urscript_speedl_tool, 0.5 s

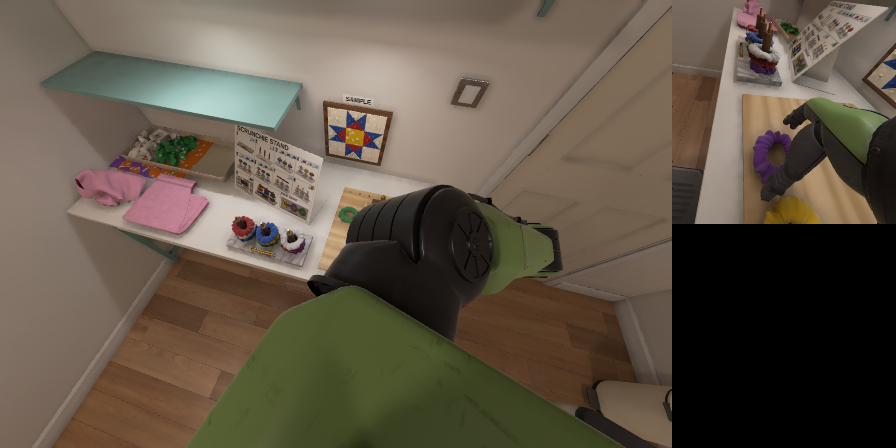R 106 804 296, -17 97 -16, -68 0 73, 96, tips 16 -13 123, 24 105 125, 6 106 125, -10 40 66. Base. Head -58 60. Camera 1611, 0 87 50, 100 0 0

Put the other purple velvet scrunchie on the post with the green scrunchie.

speedl(in_tool([-0.008, -0.001, 0.033, -0.03, 0.00, 0.10]), a=5)
rq_move(0)
set_thumb([0.000, 0.000, 0.000])
set_index([0.000, 0.000, 0.000])
set_middle([0.000, 0.000, 0.000])
set_ring([0.000, 0.000, 0.000])
set_base([0.000, 0.000, 0.000])
set_head([0.00, 0.00])
